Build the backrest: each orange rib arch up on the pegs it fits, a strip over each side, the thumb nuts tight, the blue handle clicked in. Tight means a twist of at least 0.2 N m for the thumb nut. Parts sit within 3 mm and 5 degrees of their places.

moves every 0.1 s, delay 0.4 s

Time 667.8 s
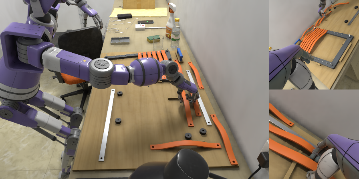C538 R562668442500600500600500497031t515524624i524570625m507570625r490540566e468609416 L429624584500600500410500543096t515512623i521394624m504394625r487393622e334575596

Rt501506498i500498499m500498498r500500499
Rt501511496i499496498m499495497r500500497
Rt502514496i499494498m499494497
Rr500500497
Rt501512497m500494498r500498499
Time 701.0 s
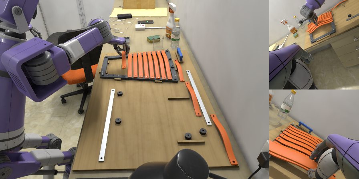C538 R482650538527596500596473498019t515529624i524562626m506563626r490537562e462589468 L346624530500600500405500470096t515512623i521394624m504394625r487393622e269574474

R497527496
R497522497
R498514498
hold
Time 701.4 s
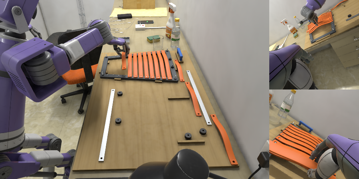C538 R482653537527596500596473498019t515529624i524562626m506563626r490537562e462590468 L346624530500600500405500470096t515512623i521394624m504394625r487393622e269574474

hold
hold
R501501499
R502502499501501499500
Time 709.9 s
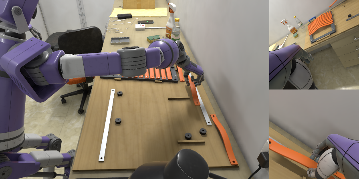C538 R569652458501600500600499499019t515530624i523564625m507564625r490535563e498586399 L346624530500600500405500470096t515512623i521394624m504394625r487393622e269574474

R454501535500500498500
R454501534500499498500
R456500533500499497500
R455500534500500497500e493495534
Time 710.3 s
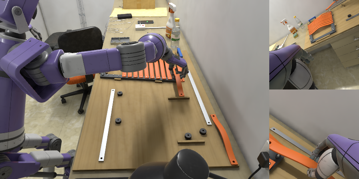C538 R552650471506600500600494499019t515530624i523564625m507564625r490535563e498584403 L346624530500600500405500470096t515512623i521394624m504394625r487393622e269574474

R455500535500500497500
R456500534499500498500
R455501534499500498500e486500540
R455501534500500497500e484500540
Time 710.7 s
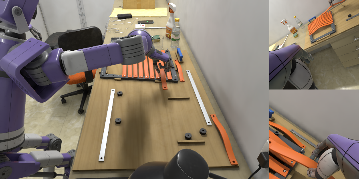C538 R536650484509600500600491500019t515530624i523564625m507564625r490535563e497583413 L346624530500600500405500470096t515512623i521394624m504394625r487393622e269575474

R455500534500499497500e480501541
R455500534500499497500e477503542
R455500534500500497500e474505542
R455500534500500497500e471505540
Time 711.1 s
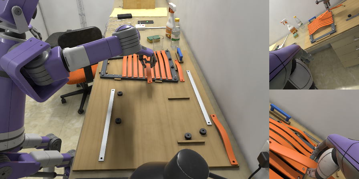C538 R516650500514599499599486500019t515530624i523564625m507564625r490535563e493582429 L346624530500600500405500470096t515512623i521394624m504394625r487393622e269574474

R455500534e468505539
R456500534500500497500e465506536
R456502534500500497500e461509536
R460507532501499497500
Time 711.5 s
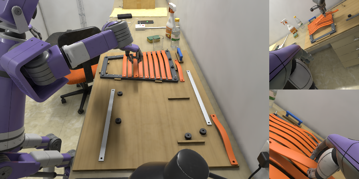C538 R498650514519598499598481500019t515530624i523564625m507564625r490535563e484583446 L346624530500600500405500470096t515512623i521394624m504394625r487393622e269574474

R467515527500499497500
R485521517e480530514
R499526507e494534504
R506520500e503523497
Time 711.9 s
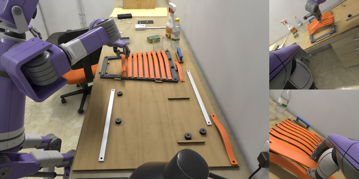C538 R480650529523597499597477500019t515530624i523564625m507564625r490535563e469585462 L346624530500600500405500470096t515512623i521394624m504394625r487393622e269574474

R503508499501500500500
hold
hold
R500501499502500500500
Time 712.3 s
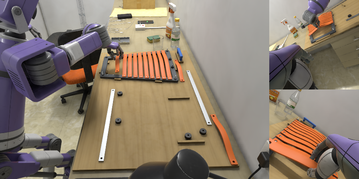C538 R472658536525597499597475501019t515530624i523564625m507564625r490535563e460596469 L346624530500600500405500470096t515512623i521394624m504394625r487393622e269574474

R500502498503500499500
R500503498
R501503499
R500504500
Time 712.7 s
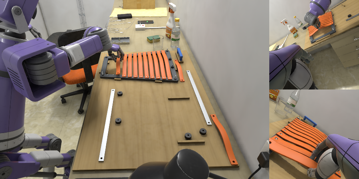C538 R472661536525597499597475501019t515530624i523564625m507564625r490535563e460598469 L346624530500600500405500470096t515512623i521394624m504394625r487393622e269574474

R500504500
R500503500
hold
hold
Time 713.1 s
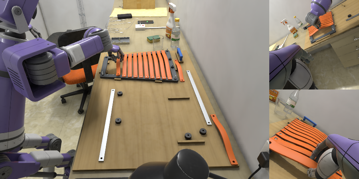C538 R473662536526596502597474500019t515530624i523564625m507564625r490535563e462599468 L346624530500600500405500470096t515512623i521394624m504394625r487393622e269574474

Rt500506499i500497499m500497499r500499501
Rt499500500i500499500m500499500r500500499
Rt500499500i500501500m500501500r500500499
Rt500499500i500502500m500502500r500501500
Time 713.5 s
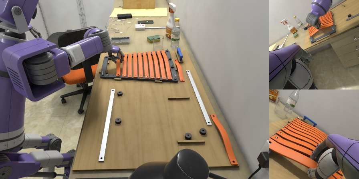C538 R473663536526596502597474500019t515530624i523564625m507564625r490535563e461600468 L346624530500600500405500470096t515512623i521394624m504394625r487393622e269574474

R500498500t500498500i500503500m500503500
R500492499t500498500i500503500m500503500
R504478495t500496500i500504500m500504500r500502501
R510468489r500503502
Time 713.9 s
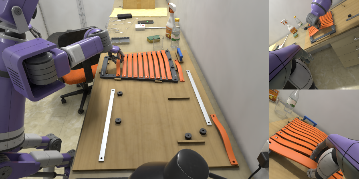C538 R473663536526597502597474500022t515528625i523565625m507565625r490535562e461600468 L346624530500600500405500470096t515512623i521394624m504394625r487393622e269574474

R522474475500500501500r500503502e532478477
R532488462e541483466
R538497454499500502500r500501501e543489460
R538500454r500501501e539492457
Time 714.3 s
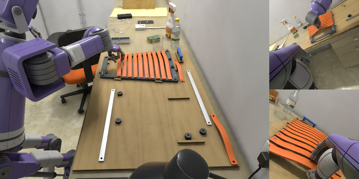C538 R473660535526596502597474500027t515526625i523568625m507568625r490536563e463597467 L346624530500600500405500470096t515512623i521394624m504394625r487393622e269574474

R539500454e536491453
R537500455500500501500e531494453
R538500454m499500500e528496450
R538501454499500502500e523496450
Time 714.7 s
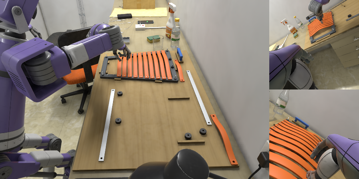C538 R484652521525597502597475500032t515524625i523570625m507570625r490539566e478590455 L346624530500600500405501470096t515512623i521394624m504394625r487393622e269574474

R539499454e519494448
R539500454
R538500454499501501500
R537500454
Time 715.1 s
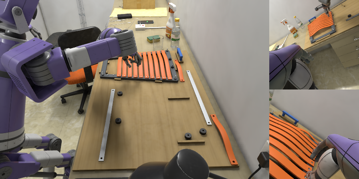C538 R499652502523597502597477501032t515524625i523570625m507570625r490540566e491588435 L346624530500600500405500470096t515512623i521394624m504394625r487393622e269575474

R539499453500500501500e504500445
R538500454500500502500e500500446
R538500454e497502448
R537500455
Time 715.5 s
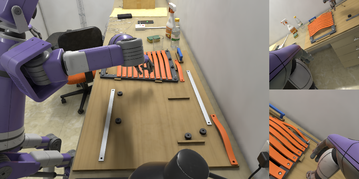C538 R515652483522598501598478501032t515524625i523570625m506570625r490540566e497587413 L346624530501600500405501470096t515512623i521394624m504394625r487393622e269574474

R539500454500500501500
R538500454
R539500453500500501500
R538499454
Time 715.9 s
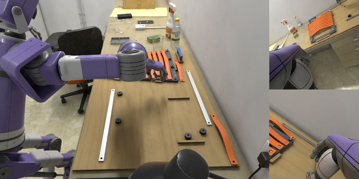C538 R530652464519598501598481500032t515524625i523570625m506570625r490540566e497587391 L346624530500600500405501470096t515512623i521394624m504394625r487393622e269575474

R538499454500500501500
R538500454
R538500455500500501500
R539500453
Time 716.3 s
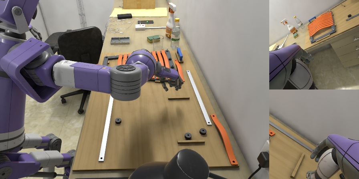C538 R545652445518598501598482501032t515524625i523570625m506570625r490540566e493591373 L346624530500600500405501470096t515512623i521394624m504394625r487393622e269575474

R537499455
R537500454499501501500
R538500453
R538500455
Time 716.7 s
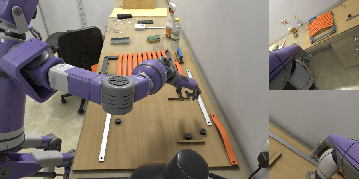C538 R561652425516599501599484501032t515524625i523570625m506570625r490540566e488594362 L346624530501600500405501470096t515512623i521394624m504394625r487393622e269575474

R538503455500500501500
R533508461e509497516
R522518474e509499516
R511525487e507500513
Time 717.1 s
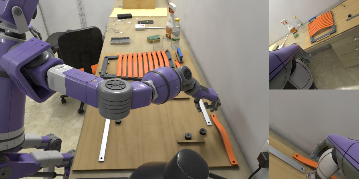C538 R576652407514599500599486500032t515524625i523570625m506570625r490540566e486594360 L346624530500600500405501470096t515512623i521394624m504394625r487393622e269575474

R503520497e504504509
R501507500e501502503
hold
hold
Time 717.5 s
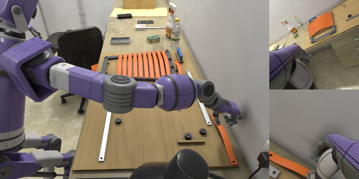C538 R589655390512599501599488501032t515524625i523570625m506570625r490540566e489594365 L346624530501600500405501470096t515512623i521394624m504394625r487393622e269574474

R500501500
hold
R500505500
R500513500
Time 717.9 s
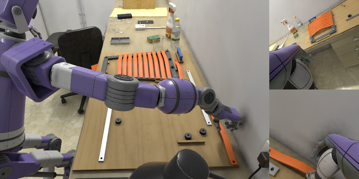C538 R590660389513599500599487501032t515524625i523570625m506570625r490540566e491595368 L346624530500600500405500470096t515512623i521394624m504394625r487393622e269574474

R500518499
R501516498
R500511499
R500505500
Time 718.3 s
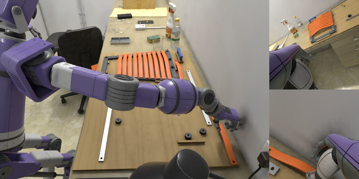C538 R589662389513599500599487500032t515524625i523570625m506570625r490540566e491595368 L346624530500600500405500470096t515512623i521394624m504394625r487393622e269574474

hold
hold
Rt500503500i500497500m500497500
Rt500506500i500495500m500495500
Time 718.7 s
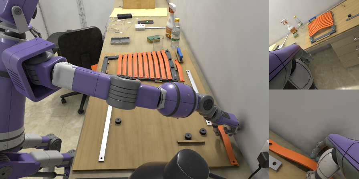C538 R590668389513599500599487500032t515524625i523570625m506570625r490540566e492596370 L346624530500600500405500470096t515512623i521394624m504394625r487393622e269574474

Ri500495500m500495500
Rt500505500i500495500m500495500
Rt500500499i500495500m500495500
Rt500503499i500499499m500499499
Rt501509498i500498499m500498498r500500498
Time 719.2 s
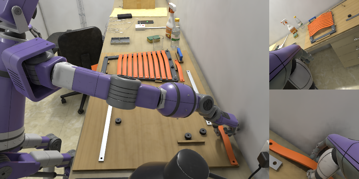C538 R590668389513599500599487501024t515527625i523567625m506567625r490540566e492596370 L346624530500600500405500470096t515512623i521394624m504394625r487393622e269574474

Rt501515497i499497499m500496498r500500497
Rt501514496i499495498r500500497
Ri499493498m500493498r500500497
Rr500498499
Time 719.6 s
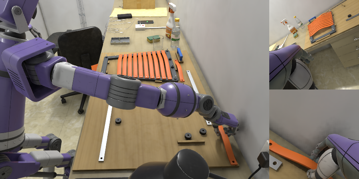C538 R590668389513599500599487500022t515527624i524564625m506564625r490540566e492596370 L346624530500600500405500470096t515512623i521394624m504394625r487393622e269574474

Rr500498499
Rr500498499
Rr500498500
hold
hold
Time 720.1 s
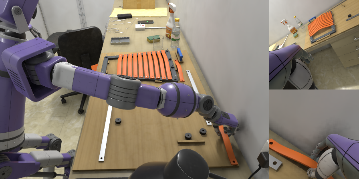C538 R590668389513599500599487500019t515530624i523564625m506564625r490539562e492596370 L346624530500600500405500470096t515512623i521394624m504394625r487393622e269574474

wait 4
R500496500
R500490500
R500475500
R498462502
R489461512
R478470525500500499500
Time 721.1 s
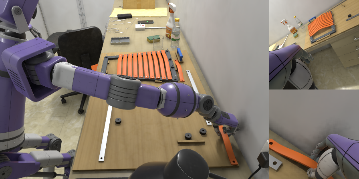C538 R590667389513599500599487501019t515530624i523564625m506564625r490537562e492596370 L346624530500600500405500470096t515512623i521394624m504394625r487393622e269574474

R469483535500500498500
R463494540500500498500
R461500543
R460501544500500499500
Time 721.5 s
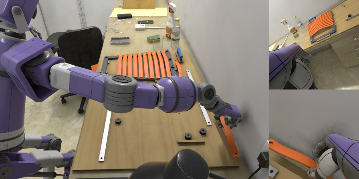C538 R588655391513599500599487500019t515530624i523564625m506564625r490537562e489594364 L346624530500600500405500470096t515512623i521394624m504394625r487393622e269574474

R461502543500500499500
R461501543500499499500
R461501543500499499500
R461501543500500499500
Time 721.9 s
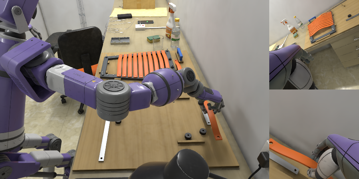C538 R574650406516599500599484500019t515530624i523564625m506564625r490537562e485594358 L346624530500600500405500470096t515512623i521394624m504394625r487393622e269574474

R461501544500500499500
R461501543500500499500e513494524 Le500501500
R461501543500499498500e514492529
R462499542e514491534
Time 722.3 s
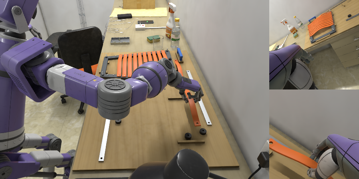C538 R559650424519598500598481501019t515530624i523564625m506564625r490537562e486594360 L346624530500600500405500470096t515512623i521394624m504394625r487393622e269574474

R461502542500500499500
R462501542500500499500
R461501544500500499500
R461500543500500499500e508496552
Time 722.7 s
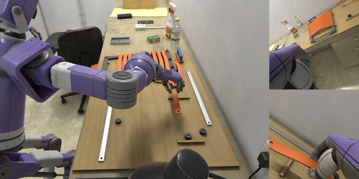C538 R545650440521598500598479500019t515530624i523564625m506564625r490537562e492592370 L346624530500600500405500470096t515512623i521394624m504394625r487393622e269574474

R461500542500500499500e505496552
R462500541500499498500e501496554
R461501543e497500557
R462500543500500498500e493501557
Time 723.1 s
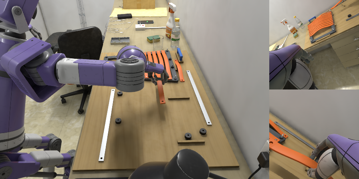C538 R528651460524597500597476501019t515530624i523564625m506564625r490537562e497590387 L346624530500600500405500470096t515512623i521394624m504394625r487393622e269574474

R461500543e489501557
R461501542499500499500e485503556
R461499542500499498500e481505553
R461499543500499498500e476499553
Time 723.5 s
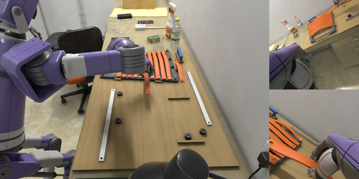C538 R512651477527596501596473501019t515530624i523564625m506564625r490537562e498589409 L346624530500600500405500470096t515512623i521394624m504394625r487393622e269574474

R461501543e468488556
R461501543500500498500e464487553
R461498543e464499546
R461499542500500498500
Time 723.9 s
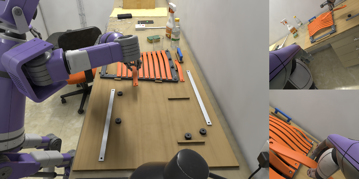C538 R496650495529596500596471501019t515530624i523564625m506564625r490537562e492590432 L346624530500600500405500470096t515512623i521394624m504394625r487393622e269575474

R462501541500499498500
R462502542501499498500
R465506540501499498500
R472513536e460527524
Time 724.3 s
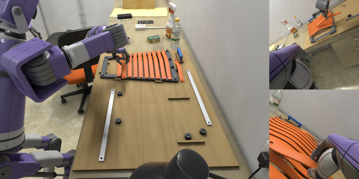C538 R481650513531595500595469501019t515530624i523564625m506564625r490537562e479587453 L346624530500600500405500470096t515512623i521394624m504394625r487393622e269575474

R487523522e475536513
R502528508e493535500
R506520500e501522497
R503508499
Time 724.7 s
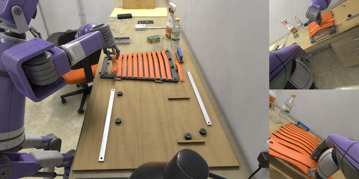C538 R466651530534594500594466502019t515530624i523564625m506564625r490537562e462593468 L346624530500600500405500470096t515512623i521394624m504394625r487393622e269574474

hold
hold
R503501500500501499500
R504502500499502498500e496506501
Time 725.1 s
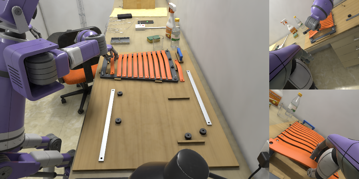C538 R463661536534594500594466502019t515530624i523564625m506564625r490537562e456605470 L346624530500600500405500470096t515512623i521394624m504394625r487393622e269575474

Re497507500
R500502501
R500502500e499507499
R500504500e499509498
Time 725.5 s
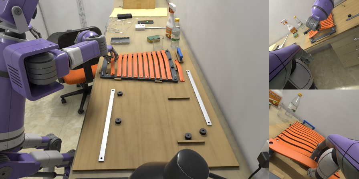C538 R464661536535594500594465502019t515530624i523564625m506564625r490537562e456606470 L346624530500600500405500470096t515512623i521394624m504394625r487393622e269575474

R500504500e499509498
R500504500e499507499
R500503500e500505499
hold
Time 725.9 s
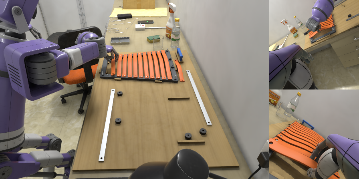C538 R464662536536593499593464501019t515530624i523564625m506564625r490537562e455608470 L346624530500600500405500470096t515512623i521394624m504394625r487393622e269574474

hold
hold
Rt501506498i500497499m500497499
Rt500501500i500499500m500499500
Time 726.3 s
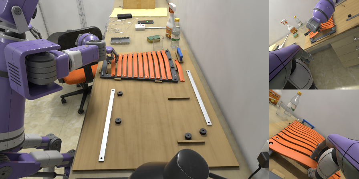C538 R465663536536593499593464501019t515530624i523564625m506564625r490537562e454611470 L346624530500600500405500470096t515512623i521394624m504394625r487393622e269574474

Rt500499500i500501500m500501500
Rt500499500i500502500m500502500
R500498500t500498500i500502500m500502500
R501492500i500502500m500502500
R504478499t500498500m500502500
R511468496500500502500r500502502
R528474491500499504500r500503503
R545486486500498506500e541487476
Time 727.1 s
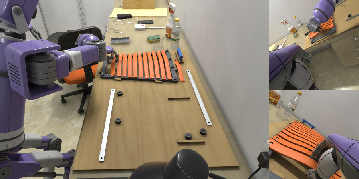C538 R465663536536593499593464501024t515528624i524567625m506567626r490537562e454611470 L346624530500600500405500470096t515512623i521394624m504394625r487393622e269575474

R554496483500497507500e543490471
R553498483500497507500r500501501e539492468
R554499483500497507500e535495467
R553499483499497507500e530495468
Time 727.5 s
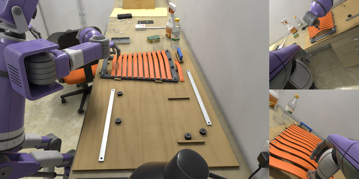C538 R467654535534594500594466501027t515526624i524568625m506568626r490538563e461606467 L346624530500600500405501470096t515512623i521394624m504394625r487393622e269575474

R554499482499497507500e527495467
R554499483500497507500e523495469
R555499483500497507500
R554500483500497507500
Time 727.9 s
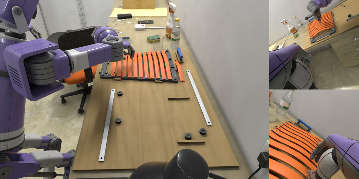C538 R491652527524597501597476506027t515526624i524568625m506569626r490540566e478603454 L346624530501600500405501470096t515512623i521394624m504394625r487393622e269575474

R554500482499497507500
R554500482499497507500
R550499484500497507500e506495489
R543499486500497505500
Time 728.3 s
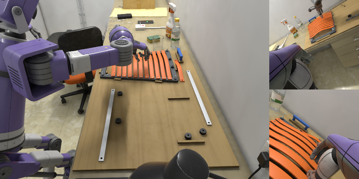C538 R513652520514599501599486510027t515526624i524568625m506569626r490540566e487601442 L346624530500600500405501470096t515512623i521394624m504394625r487393622e269575474

R525499492500498503500
R510501497
hold
hold
